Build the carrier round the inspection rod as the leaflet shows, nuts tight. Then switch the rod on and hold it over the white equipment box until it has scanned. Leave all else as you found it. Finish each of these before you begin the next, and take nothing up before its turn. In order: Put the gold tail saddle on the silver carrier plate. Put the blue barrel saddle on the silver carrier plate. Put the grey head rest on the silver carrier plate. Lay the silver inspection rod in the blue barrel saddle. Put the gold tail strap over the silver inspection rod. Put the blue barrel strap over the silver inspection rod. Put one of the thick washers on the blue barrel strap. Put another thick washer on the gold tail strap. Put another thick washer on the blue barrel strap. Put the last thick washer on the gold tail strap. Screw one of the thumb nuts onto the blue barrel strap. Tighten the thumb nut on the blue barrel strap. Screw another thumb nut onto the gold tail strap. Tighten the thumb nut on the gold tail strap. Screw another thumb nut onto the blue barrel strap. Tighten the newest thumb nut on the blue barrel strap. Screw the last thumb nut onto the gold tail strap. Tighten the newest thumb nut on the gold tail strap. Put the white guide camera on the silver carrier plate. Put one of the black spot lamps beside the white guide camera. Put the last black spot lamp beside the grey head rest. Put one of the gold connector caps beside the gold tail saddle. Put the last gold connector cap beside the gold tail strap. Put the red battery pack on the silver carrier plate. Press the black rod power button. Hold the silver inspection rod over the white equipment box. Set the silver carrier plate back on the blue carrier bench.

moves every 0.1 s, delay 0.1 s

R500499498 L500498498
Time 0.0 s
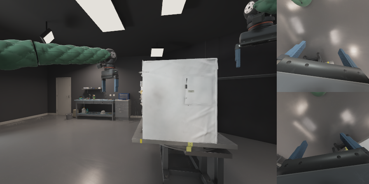C500 R616477354500600500421500561110e611457232 L455502417500600500421500561110e375478322 E538500

E492501
E472503
E442506
E410510
E382513
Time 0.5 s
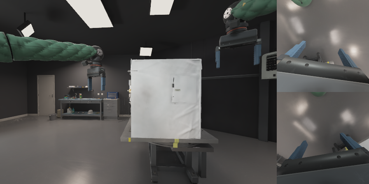C501 R596476370500600500413500549110e610457248 L428502408500600500413500549110e363477303 E530501

E361515
E347516
E343517
E350516
E366514
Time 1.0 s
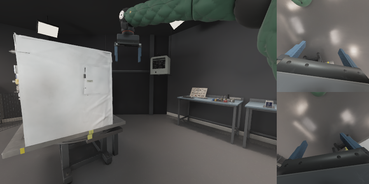C506 R471475396500600500403500474110e565455318 L323500306500600500403500474110e350475186 E486506

E392511
E423508
E456505
hold
hold
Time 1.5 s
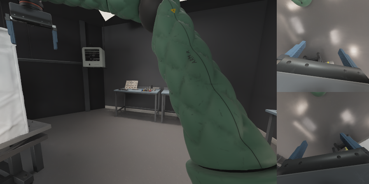C508 R396474362500600500426500432110e516454337 L307499214500600500426500432110e387474120 E458509

hold
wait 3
E504503
E523516
E554537
E588559
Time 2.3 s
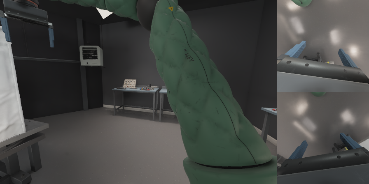C510 R397473363500600500426500433110e517453337 L307499216500600500426500433110e386474121 E458510

E612576
E622582
E613577
E587559
hold
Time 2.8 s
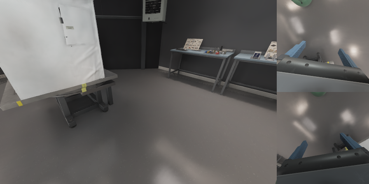C531 R483465397500600500402500481110e571445312 L329490319500600500402500481110e347465197 E490531

hold
hold
hold
hold
hold
hold
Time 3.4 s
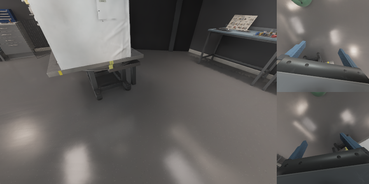C538 R513462398500600500400500499110e585442299 L348487348500600500400500499110e344463225 E500538

hold
B501499500
B503498500
B505496500
B507495500
B508493500
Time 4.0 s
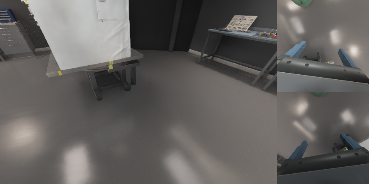C538 R513462398500600500400500499110e585442299 L348488348500600500400500499110e344462225 E500538

B510492499
B512491499
B514489499
B516488499
B517486499
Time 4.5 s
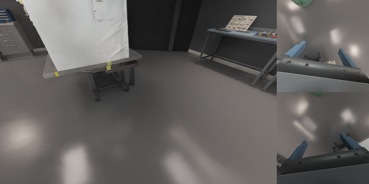C538 R513462398500600500400500499110e585442299 L348487348500600500400500499110e344463224 E500538

B519485500
B521484500
B522483499
B524481498
B526480499
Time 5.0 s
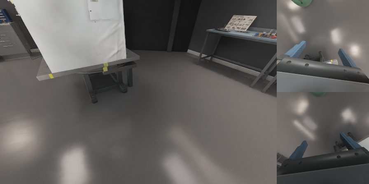C538 R513462398500600500400500499110e584442298 L348487348500600500400500499110e343463224 E500538

B528478499
B529477499
B530476499
B532475498
B532475498
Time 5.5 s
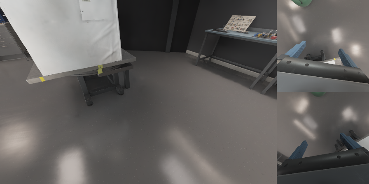C538 R513462398500600500400500499110e584442298 L348487348500600500400500499110e343462223 E500538

B534474498
B535472499
B536471499
B538471498
B540469498
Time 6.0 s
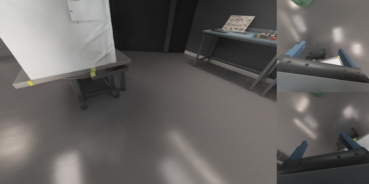C538 R513462398500600500400500499110e584442298 L348487348500600500400500499110e343463223 E500538

B539469498
B541468498
B542467498
B542467498
B543466498
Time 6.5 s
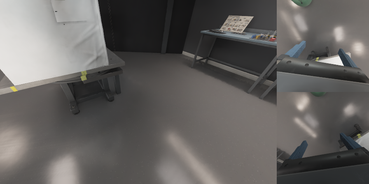C538 R513462398500600500400500499110e584442297 L348487348500600500400500499110e342462222 E500538

B544465498
B544466498
B545465498
B546464498
B546464498
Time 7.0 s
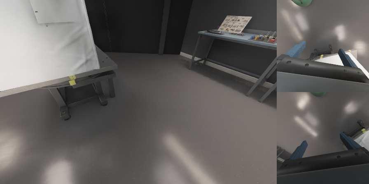C538 R513462398500600500400500499110e583442297 L348488348500600500400500499110e342463222 E500538

B545464498
B546463498
B547463498
B548463498
B548463498
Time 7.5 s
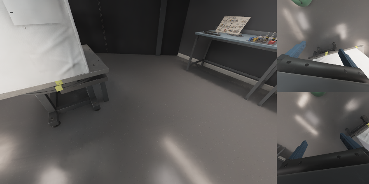C538 R513462398500600500400500499110e583442297 L348487348500600500400500499110e342463222 E500538

B547463498
B547463498
B546464498
B547463498
B546464498
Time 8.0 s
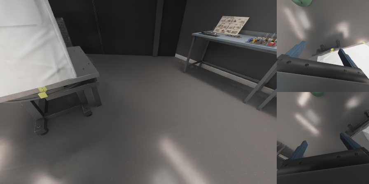C538 R513462398500600500400500499110e583442297 L348487348500600500400500499110e342463222 E500538

B546464498
B544465498
B544465498
B544466498
B543467498
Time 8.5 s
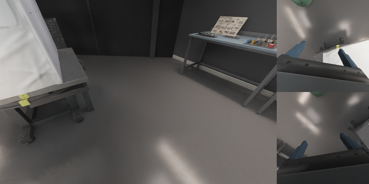C538 R513462398500600500400500499110e583442297 L348487348500600500400500499110e342463222 E500538

B542467498
B541467499
B540468499
B540469498
B540469498
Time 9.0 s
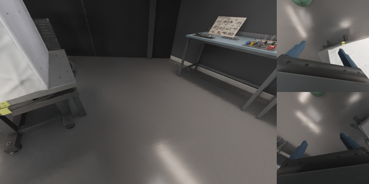C538 R513462398500600500400500499110e583442297 L348487348500600500400500499110e342463222 E500538

B537471498
B538471498
B535472499
B535472499
B533474498
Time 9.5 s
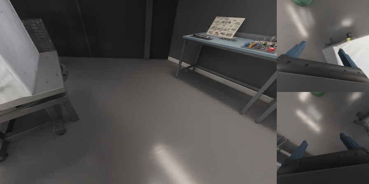C538 R513462398500600500400500499110e584442297 L348488348500600500400500499110e343463222 E500538

B531476498
B530476499
B530477499
B527479499
B526480499
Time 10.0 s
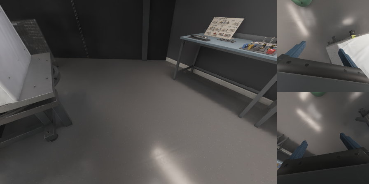C538 R513462398500600500400500499110e584442298 L348487348500600500400500499110e343463223 E500538

B525480499
B523482499
B521483499
B519485499
B518486499
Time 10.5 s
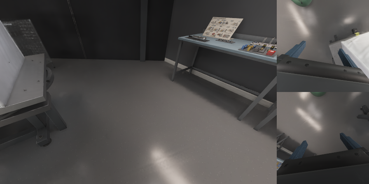C538 R513462398500600500400500499110e584442298 L348487348500600500400500499110e343463223 E500538

B516487499
B514489500
B513490500
B511492500
B509493500
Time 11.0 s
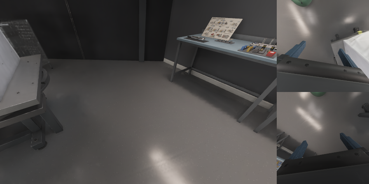C538 R513462398500600500400500499110e585442299 L348487348500600500400500499110e343463224 E500538

B507494499
B505496499
B504497500
hold
hold
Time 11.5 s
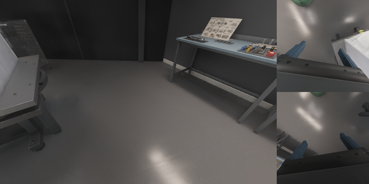C538 R513462398500600500400500499110e585442299 L348487348500600500400500499110e344463224 E500538

B501500499
B503500499
B504500499
B506500498
B507499497
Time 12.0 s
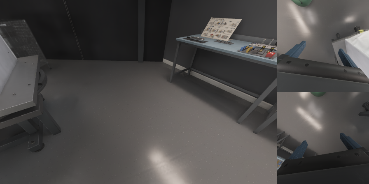C538 R513462398500600500400500499110e585442300 L348487348500600500400500499110e344463225 E500538

B508499496
B510499496
B511499496
B512498495
B514498494
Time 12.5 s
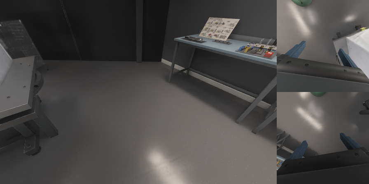C538 R513462398500600500400500499110e585442299 L348487348500600500400500499110e344463224 E500538

B515498494
B516498493
B518498492
B519498492
B520497492
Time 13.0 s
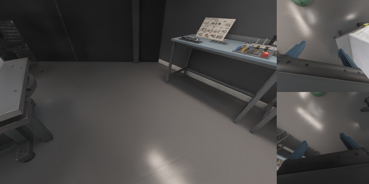C538 R513462398500600500400500499110e585442299 L348487348500600500400500499110e344463224 E500538

B522497491
B523497490
B524497490
B525497490
B526497489
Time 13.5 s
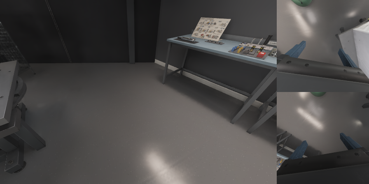C538 R513462398500600500400500499110e585442299 L348487348500600500400500499110e344462223 E500538

B528496488
B529496488
B530496488
B530496488
B532496487
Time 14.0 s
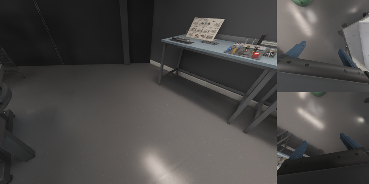C538 R513462398500600500400500499110e585442298 L348487348500600500400500499110e344462222 E500538

B533496486
B533496486
B534496486
B536495485
B537495485
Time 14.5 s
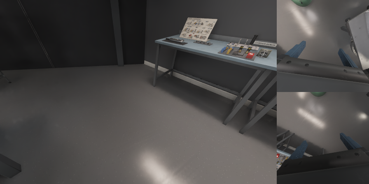C538 R513462398500600500400500499110e585442298 L348487348500600500400500499110e344463222 E500538

B537495485
B538495484
B539495484
B540495483
B540494483
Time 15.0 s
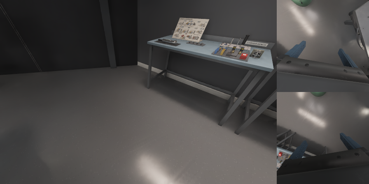C538 R513462398500600500400500499110e585442298 L348487348500600500400500499110e344463222 E500538

B540494483
B542494483
B542495483
B544495482
B544494482
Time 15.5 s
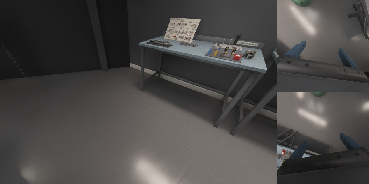C538 R513462398500600500400500499110e584442298 L348487348500600500400500499110e344463221 E500538

B544494482
B545494481
B544494481
B544494481
B545494481
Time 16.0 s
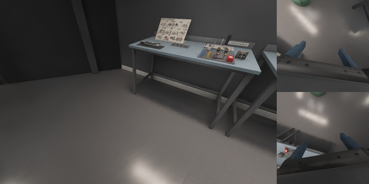C538 R513462398500600500400500499110e585442297 L348487348500600500400500499110e344462221 E500538

B546494481
B546493481
B547493481
B546494481
B547494480
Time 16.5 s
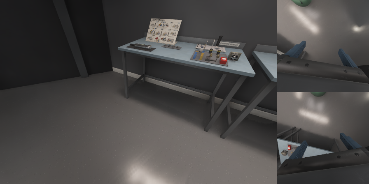C538 R513462398500600499400500499110e584442297 L348488348500600500400500499110e344462221 E500538

B547494481
B547493481
B548493480
B546494481
B548494480
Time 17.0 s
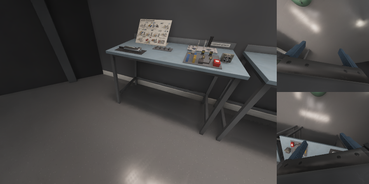C538 R513462398500600500400500499110e584442297 L348487348500600500400500499110e344462221 E500538

B547494480
B547493481
B547493481
B547494480
B547494480
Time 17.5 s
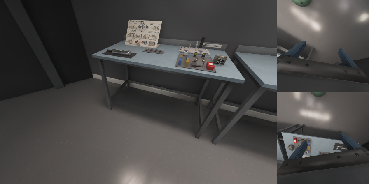C538 R513462398500600500400500499110e585442298 L348487348500600500400500499110e344463221 E500538

B546494481
B546494481
B545494481
B545494482
B544494482
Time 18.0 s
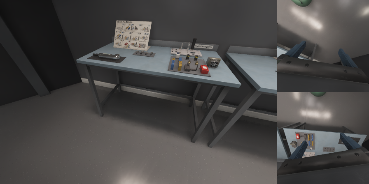C538 R513462398500600500400500499110e585442297 L348487348500600500400500499110e344463221 E500538

B544494481
B543494482
B543494483
B542494483
B541494483
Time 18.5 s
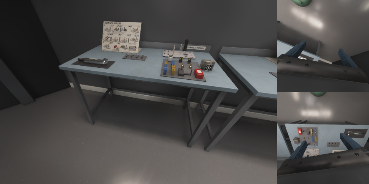C538 R513462398500600500400500499110e585442297 L348487348500600500400500499110e344462221 E500538

B541494483
R502499499 B540495483
B540495483
B539495484
B537495485
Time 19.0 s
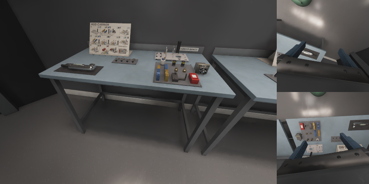C538 R513462398500600500400500499110e585442298 L348488348500600500400500499110e344463222 E500538

B537495484
B536495485
B535495486
B535495485
B533496486
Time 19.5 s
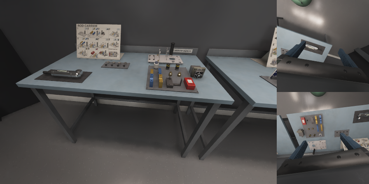C538 R513462398500600500400500499110e585442298 L348487348500600500400500499110e344463222 E500538

B532496487
B532496487
B530496488
B529496488
B528497488
